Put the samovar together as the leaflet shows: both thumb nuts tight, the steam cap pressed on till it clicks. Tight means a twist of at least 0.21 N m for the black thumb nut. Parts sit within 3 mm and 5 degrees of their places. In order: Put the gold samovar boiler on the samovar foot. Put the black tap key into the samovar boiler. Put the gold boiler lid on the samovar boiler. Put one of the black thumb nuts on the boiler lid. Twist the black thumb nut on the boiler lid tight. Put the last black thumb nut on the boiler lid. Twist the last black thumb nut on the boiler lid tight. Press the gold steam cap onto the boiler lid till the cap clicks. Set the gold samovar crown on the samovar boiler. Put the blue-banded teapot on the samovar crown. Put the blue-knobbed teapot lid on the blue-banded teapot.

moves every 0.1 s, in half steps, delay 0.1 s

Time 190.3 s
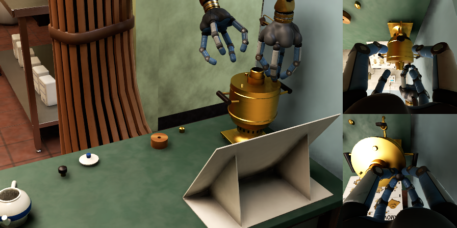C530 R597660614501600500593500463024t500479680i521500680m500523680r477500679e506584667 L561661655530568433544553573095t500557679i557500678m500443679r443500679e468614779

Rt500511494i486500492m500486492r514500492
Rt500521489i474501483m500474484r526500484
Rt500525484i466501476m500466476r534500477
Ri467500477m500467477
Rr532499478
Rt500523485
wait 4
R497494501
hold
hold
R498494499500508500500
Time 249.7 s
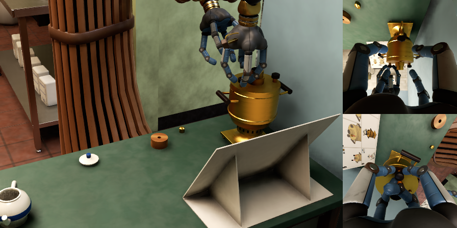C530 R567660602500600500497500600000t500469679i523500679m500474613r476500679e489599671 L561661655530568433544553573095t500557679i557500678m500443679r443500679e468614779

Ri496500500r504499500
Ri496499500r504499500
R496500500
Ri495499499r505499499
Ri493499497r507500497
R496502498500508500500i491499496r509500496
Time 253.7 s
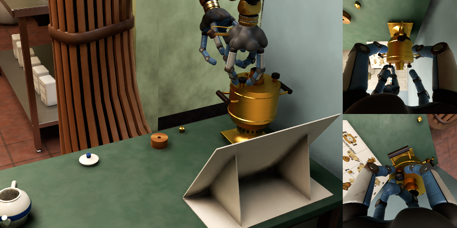C530 R567660602499600500565501576000t500469679i530500679m500474613r470501679e494595676 L561661655530568433544553573095t500557679i557500678m500443679r443500679e468614779

R499498502501400498500
R496500500500408500500e483516476
R496500500501444498500
R497498501501482498500
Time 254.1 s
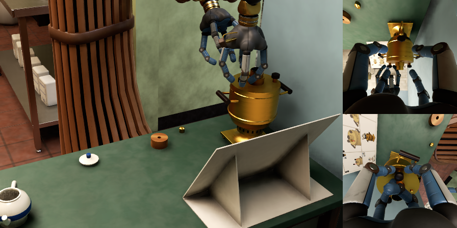C530 R567660602499600500500500600000t500469679i530500679m500474613r470501679e489599671 L561661655530568433544553573095t500557679i557500678m500443679r443500679e468614779

hold
hold
Ri496500500r504499500
hold
Ri496500500r504500500
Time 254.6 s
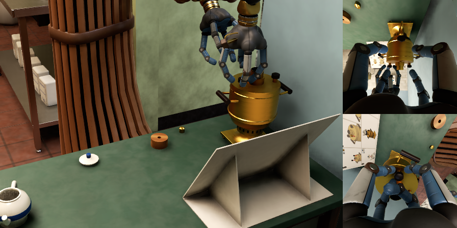C530 R567660602500600500497500600000t500469679i529500679m500474613r471500679e489600671 L561661655530568433544553573095t500557679i557500678m500443679r443500679e468614779

Ri496500500r504500500
Ri496500500r504500500
Ri496500500r504500500
Ri496500500r504500500
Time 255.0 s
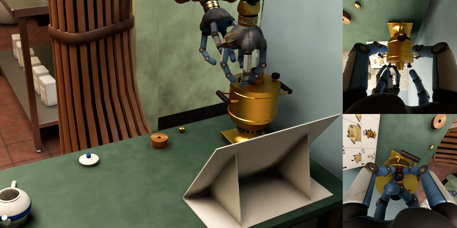C530 R567660602500600500497500600000t500469679i524500679m500474613r475500680e489600671 L561661655530568433544553573095t500557679i557500678m500443679r443500679e468614779

Ri496500500r504500500
Ri495500499
Rr504501500
Ri494500498r505501499
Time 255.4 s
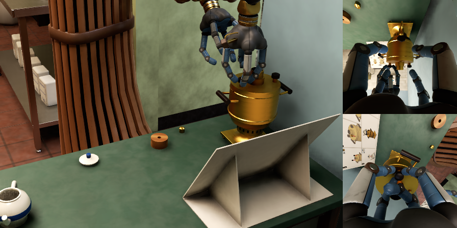C530 R567660602500600500497500600000t500469679i520500680m500474613r476500682e489599671 L561661655530568433544553573095t500557679i557500678m500443679r443500679e468614779

Rr507501498
R497500501500506500500i494499498r509500496
R498500499500542500500i493499497
R498500499500580500500i492499497e523482518
R497500501500598500500i492500496
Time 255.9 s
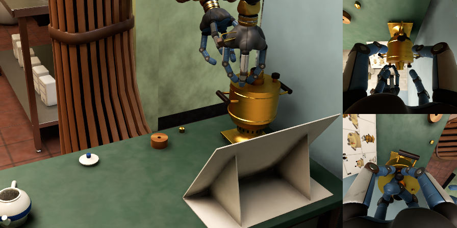C530 R567660602500600500519500598000t500470678i519499680m500474613r477503682e490599671 L561661655530568433544553573095t500557679i557500678m500443679r443500679e468614779

R497500501500600500500e526476524
R498500499500600500500
R498500499499600502500e529472523
R496498498499600502500
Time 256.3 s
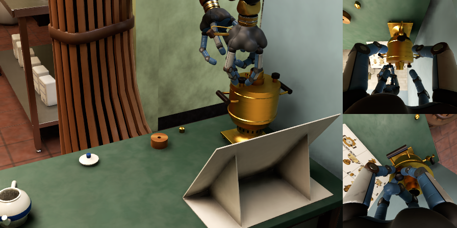C530 R568660602500600500582500557000t500470678i519499680m500474613r477504681e494594677 L561661655530568433544553573095t500557679i557500678m500443679r443500679e468613779

R498498499500600500500e532470522
R496498498500600500500
R496498498499592502500
R496498498499556502500
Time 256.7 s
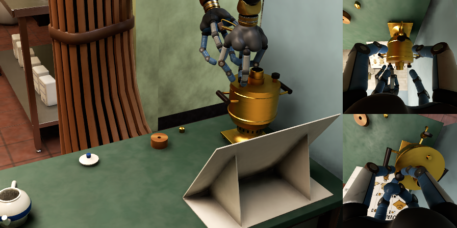C530 R568660602500600500599500485000t500470678i520498680m500474613r477504681e501588683 L561661655530568433544553573095t500557679i557500678m500443679r443500679e468614779

R496498498500520500500e510488503
hold
hold
Ri504500500r496500500
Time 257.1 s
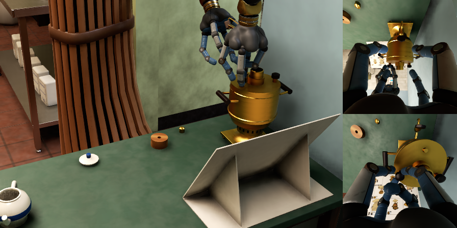C530 R568660602500600500595500468000t500470678i520498680m500474613r478504681e503586684 L561661655530568433544553573095t500557679i557500678m500443679r443500679e468614779

hold
Ri504500500r496500500
Ri504500500r496500500
Ri504500500
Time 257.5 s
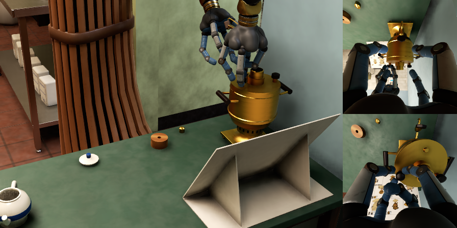C530 R568660602500600500595500468000t500470678i524498680m500474613r474504681e503586684 L561661655530568433544553573095t500557679i557500678m500443679r443500679e468614779

Ri504501500r497498499
Ri504501500r497497499
hold
Ri502501499r499499499
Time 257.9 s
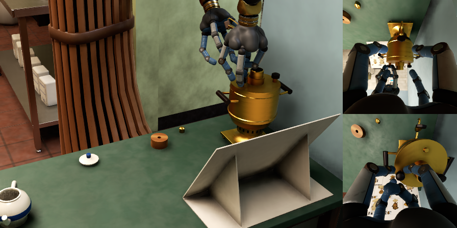C530 R568660602500600500595500468000t500470678i529499680m500474613r471501680e503586684 L561661655530568433544553573095t500557679i557500678m500443679r443500679e468614779

Rr500499499
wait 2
R496498500500458500500
R496498500500414500500e479524479
R496500500500400500500
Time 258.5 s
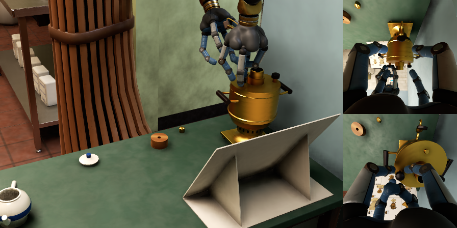C530 R568660602500600500598500481000t500469679i530500679m500474613r470500679e502587683 L561661655530568433544553573095t500557679i557500678m500443679r443500679e468614779

R497500501501400498500
R496500500501400498500e477526474
R496498498500400500500
R499498502500400500500
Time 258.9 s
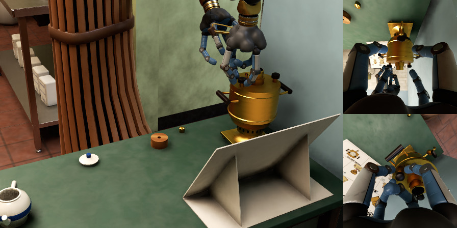C530 R567660602500600500584500555000t500469679i530500679m500474613r470500679e496593678 L561661655530568433544553573095t500557679i557500678m500443679r443500679e468614779

R497500501501402498500e482518473
R497500501503402499500
R498498499501408498500
R496500500501442498500
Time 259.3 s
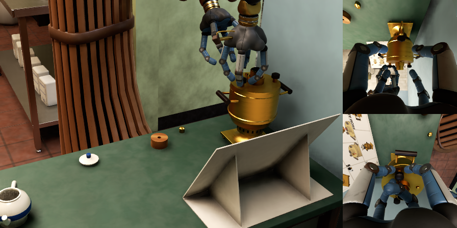C530 R567660602499600500523500597000t500469679i530500679m500474613r470500679e491598672 L561661655530568433544553573095t500557679i557500678m500443679r443500679e468614779

R497498501
R497498501500498500500
hold
hold
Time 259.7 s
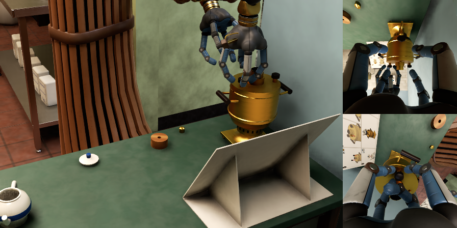C530 R567660602500600500497500600000t500469679i530500679m500474613r470500679e489600670 L561661655530568433544553573095t500557679i557500678m500443679r443500679e468614779

R498500499
R498502499
R498502499
hold
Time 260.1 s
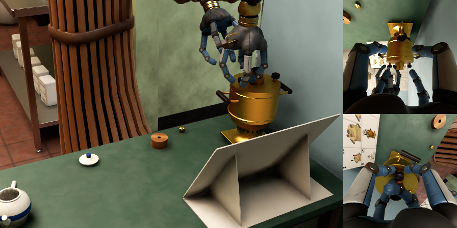C530 R567660602500600500497500600000t500469679i530500679m500474613r470500679e489600670 L561661655530568433544553573095t500557679i557500678m500443679r443500679e468614779

hold
Ri496500500r504500500
hold
Ri496500500r504500500
Ri496500500r504500500
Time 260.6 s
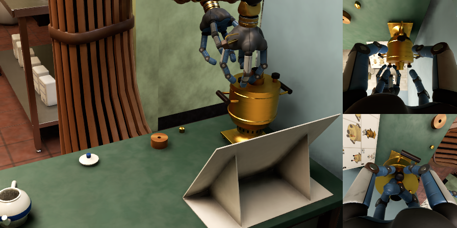C530 R567660602500600500497500600000t500469679i527500679m500474613r473500679e489600670 L561661655530568433544553573095t500557679i557500678m500443679r443500679e468614779

Ri496500500r504500500
Ri496500500r504500500
Ri496500500r504500500
Ri496500500r504500500
